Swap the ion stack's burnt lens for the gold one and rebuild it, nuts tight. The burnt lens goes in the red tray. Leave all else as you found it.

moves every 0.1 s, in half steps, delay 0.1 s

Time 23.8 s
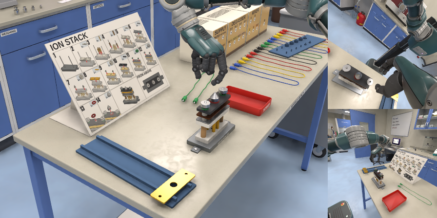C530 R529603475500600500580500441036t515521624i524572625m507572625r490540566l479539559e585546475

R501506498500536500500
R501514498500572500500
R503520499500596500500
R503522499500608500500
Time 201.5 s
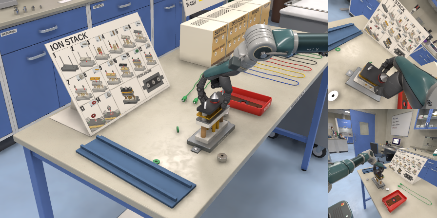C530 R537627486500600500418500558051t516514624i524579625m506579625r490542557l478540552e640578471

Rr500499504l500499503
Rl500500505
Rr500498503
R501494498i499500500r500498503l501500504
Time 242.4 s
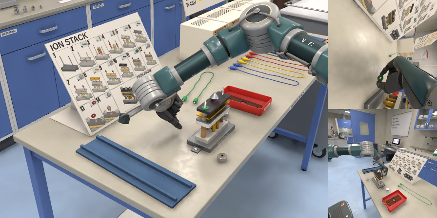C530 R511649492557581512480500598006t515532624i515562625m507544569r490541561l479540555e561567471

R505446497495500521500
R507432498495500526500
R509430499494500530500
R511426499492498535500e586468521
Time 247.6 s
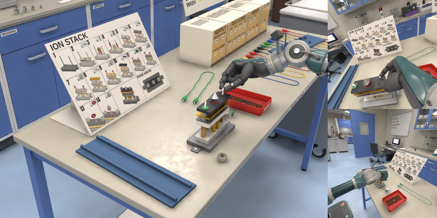C530 R546622497433559455445500583000t515540623i516557625m507544567r490542559l479540554e659603450

Rm499500501
Rr500500501l500500501
Rm500500501
Rt500499501i500500499m500500502r500500502l501500502
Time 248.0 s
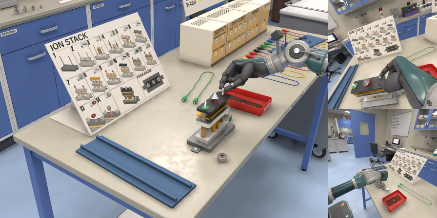C530 R546622497433559455445500583000t515539623i516558625m506544567r490542560l478540554e659603450

Rt500494501i500504500m500499503r500500502l501499502
Rt500491501i499507500m500500505r500500502l500499504
R501498498t500491501i499507501m500500505r500500502l500499504
Rm500500502r500500502l500500502
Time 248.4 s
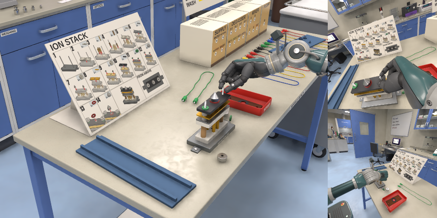C530 R546622497433559455445500583006t515532624i516562625m506543572r490541562l478539558e659603450

Rm500500502r500500502l501500501
Rm500500501
R499496497r500499501
R499488497501500498500r500499501
R499480496504500495500
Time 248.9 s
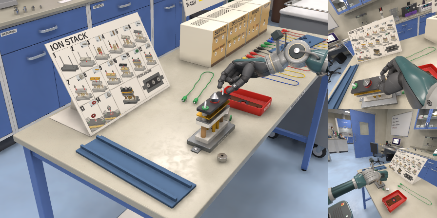C530 R546621497433559455445500583012t515528625i515565626m506543574r490541565l479539559e659602450

R499474496504500493500r500499501
R499474497508500490500
R507476511519492475500r500500501
R517478525534482457500
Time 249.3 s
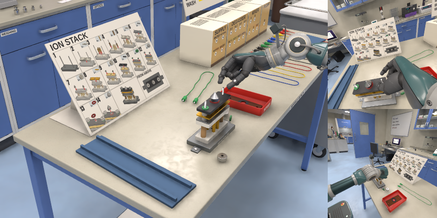C530 R546617497437566458444500583012t515528625i515565626m506543574r490540566l479539559e658597453

R520480534543476447500e468454544
R520484534546474446500e465462541
R517502525543472453500
R510524514540472463500
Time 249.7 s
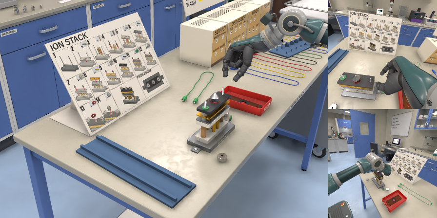C530 R552614505474593475430500572012t515528625i515565626m506543574r490540566l479539559e652588462

R506538506538474469500
R505542504537474472500
R502560501527482482500
R500582500e503504497
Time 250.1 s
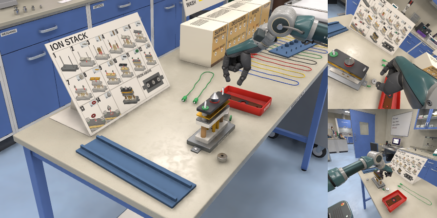C530 R555623508498600498417500556012t515528625i515565626m506543574r490540566l479539559e651585463

R501594498e503504497
R501592498
R499564496
R499526496500500500500
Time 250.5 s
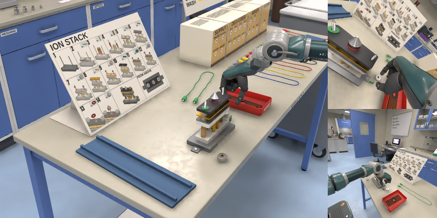C530 R555642508500600500417500555012t515528625i515565626m506543574r490540566l479539559e651585463

R501502498
hold
hold
hold
R501504496t500502499i500498499
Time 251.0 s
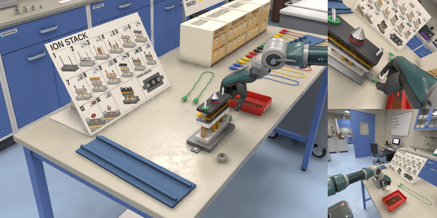C530 R555644509500600500417500555012t515528625i515565626m506543574r490540566l479539559e650585463

R503512497t500507498i501494498m500500498r500500498l500500499
R503516497t500503500i500498500m499500500r500500499l500500501
R503518497t500501500i500499500l500500499
R503526497t500503499i500497499m500500498r500501498l500500498e496484505
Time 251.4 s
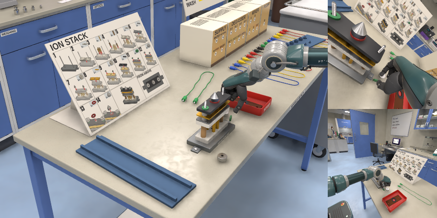C530 R555647508500600500417500555006t515532624i516562625m506543574r490540565l479539559e651584463

R501534496t500499500i500500501m501500500r500500501l501500500
R499532496t500501500i500499500r500500501l500500501
R499520497t500503499i500497499m500500498r500500498l500501498
R501510498t500499501i500501500m499500501r500500501l500500501
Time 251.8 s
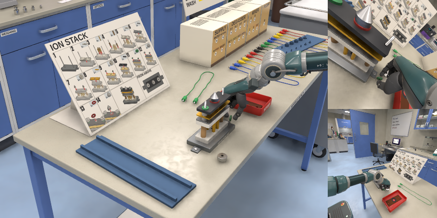C530 R555653508500600500417500555003t515534623i516560624m507543573r490540565l479539558e649582465

hold
Rm500500502r500500502l500500502
hold
Rt500503500i500499500
Rt500506500i500496500
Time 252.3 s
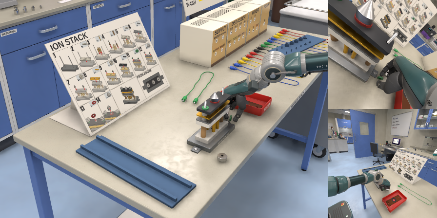C530 R556654508500600500417500555006t515532625i516562625m506543574r490540566l478539560e649582465

hold
Rt500505500i500496500
Rt500505500i500496500
Rt500505500i501496500
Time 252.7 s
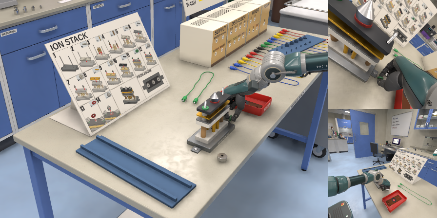C530 R556654508500600500417500555000t515539625i516557625m506543574r490540566l478539560e649582465

Rt500504500i501495500
Rt500502499i500498500
Rt500506498i500495498m500500499r500500499l501500499
Rt501510496i501492496m500500497r500500497l501500497
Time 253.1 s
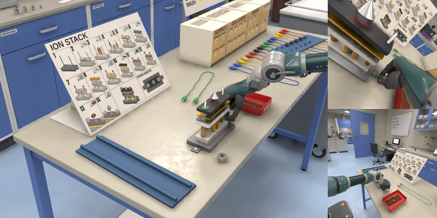C530 R555654508500600500417500555000t515541625i516555626m506543574r490540566l479539560e649582465

hold
R501494498i501492497m500500497r500500497l501500497
R501486498m500500497r500500497
R501474496m500500497r500500497l500500498
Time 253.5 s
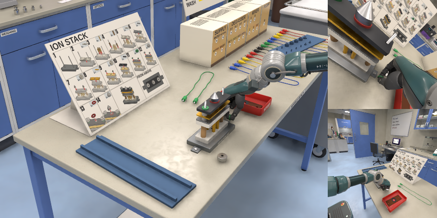C530 R555653509500600500417500555000t515543624i516555625m506544570r490540562l479539556e649582464

R501468496
R499476496t501508498m500500497r500500497l500500498
hold
R499498497m500500497r500501497l500501498
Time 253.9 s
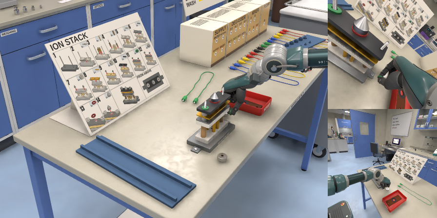C530 R556648508500600500417500555000t515542624i516555625m506544567r490540559l479540554e650582464

hold
R501494498t501508497m500500497l500501498
R501472498m500501498r499501499
R501442496500502500500
R501412496
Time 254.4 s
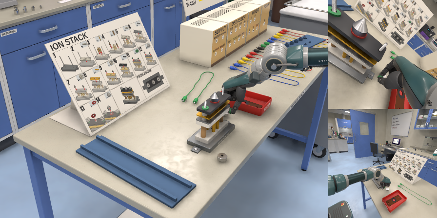C530 R555645508500600500417500555000t515543624i516555625m507544564r490541557l478541551e651582463

R501392496500502500500m500500499r500502499l500501500
R500386494500504500500e497504501
R496392486e492504506
R485416470501504498500e488496511
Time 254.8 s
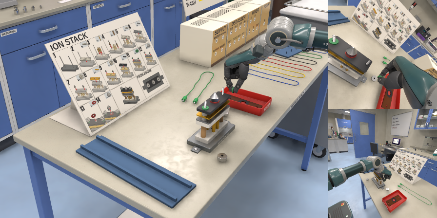C530 R555622508499600500418500558000t515543624i516555625m507545563r490543556l478542551e651583463

R474442447501504498500e485492512
R458470418500504500500e483492513
R444486397500504500500e472486520
R437500381498506499500e457482528
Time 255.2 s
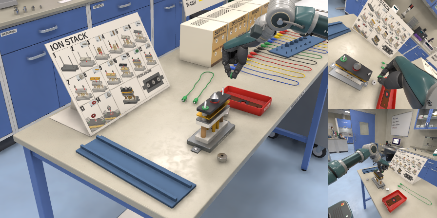C530 R548612495499600501420499560000t515543624i516555625m507545563r490543556l478542551e647580466

R434502378498506499500
R435500379500506500500
R435502379500506500500
R439506382500506500500
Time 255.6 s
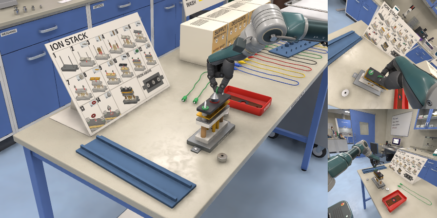C530 R534612470500600501423499563000t515543624i516555625m507545563r490543556l478542551e631573475

R442512390
R456532413498504499500
R469556437e427490511
R482586464e456506506
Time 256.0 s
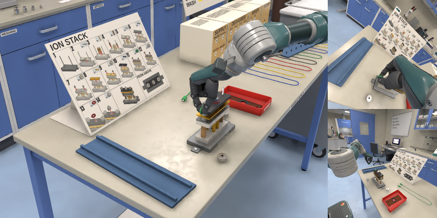C530 R523617450500600500425500566000t515543624i516555625m507545563r490543556l478542551e609568480

R493606483
R500618494499502502500
R499616497
R499592497
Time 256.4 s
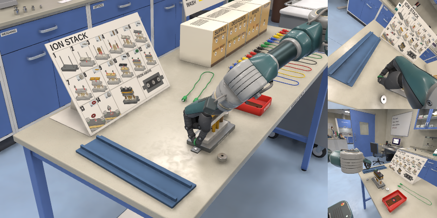C530 R521640446500600500425500567000t515543624i516555625m507545563r490543556l478542551e603575481

R501564498
R503540497
R503524499500500500500
R501512498
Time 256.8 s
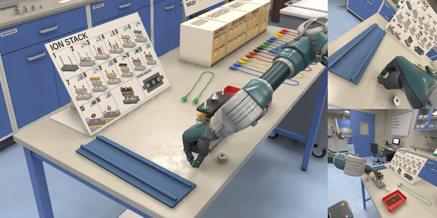C530 R521653446500600500425500566000t515543624i516555625m507545563r490543556l478542551e601579481

hold
hold
hold
R501500498
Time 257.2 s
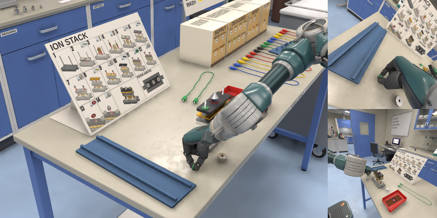C530 R521654446500600500425500566000t515543624i516555625m507545563r490543556l478542551e600579481

hold
hold
Rt501506498i501494498
Rt500502499i500498499
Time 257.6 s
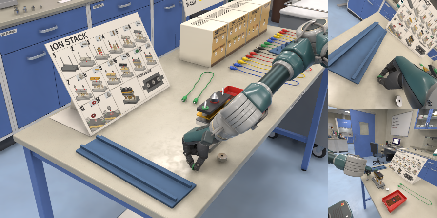C530 R521654446500600500425500566000t515542624i516555625m507545563r490543556l478542551e600579481

Rt500499500i500501500
Rt500499500i500501500
Rt500498500i500502500
Rt500498500i499503500
Rt500493500i499506500m500500502r500499501l500499501
Rt500487500i499511500r500499502l500500503
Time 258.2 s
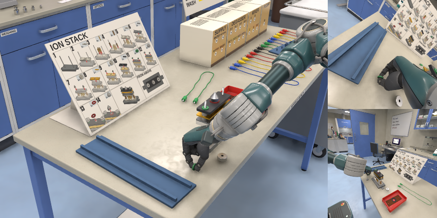C530 R521654446500600500425500566000t515538624i516559625m507545563r490543556l478542551e600579481

Rt500482500i499513500m500499507r500498506l500499504
Rt500484499i500509500m500499504r500499504l501497504
Rt500493500m500498505r500499506l501498504
Rt500499500m500500505r500499505l501499504
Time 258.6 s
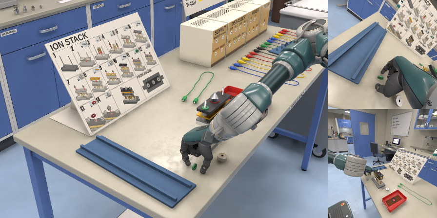C530 R521654446500600500425500566022t515520624i515571625m507543569r490541562l478539557e600579481

Rm500500505r500499503l501500502
Rt500502500r500500502l500500502
Rl500500501
hold
R501494498
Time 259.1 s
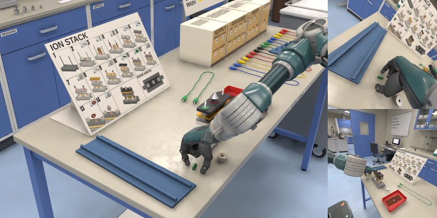C530 R521654446500600500425500566020t515522624i515572625m507543574r490540566l478539560e600579481

R501478498
R501464496502502501500
R501460496500514500500
R501464496500532500500e472484501
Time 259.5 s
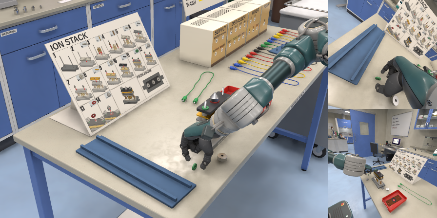C530 R521648446500600500428500569020t515523624i515572625m507543574r490540566l478539560e601577481

R501476496500560500500e434492496
R501486496500586500500e404500491
R501492496499602497500e395506486
R499492496499606497500e395492479
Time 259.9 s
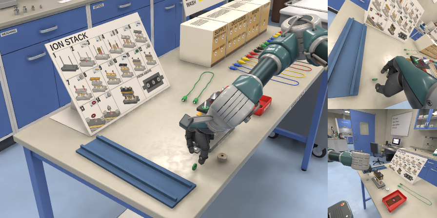C530 R521644446500600499476500597020t515523624i515572625m507543574r490540566l478539560e583576479

R502492494501606498500
R503490497501604498500
R503494497501592498500
R503494497501576498500
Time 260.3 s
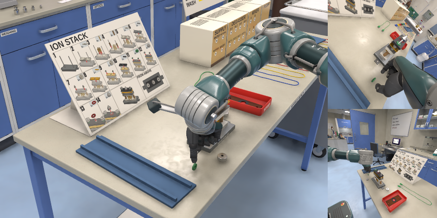C530 R521643446500600500548500588020t515523624i515572625m507543574r490540566l478539560e569578475

R501496496501544498500
R501496496500516500500
hold
R501500498
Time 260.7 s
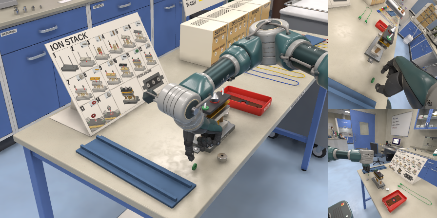C530 R522642446500600500564500577020t515523624i515572625m507543574r490540566l478539560e567577474

hold
hold
hold
R497506501482496477500
R492514504465492454500
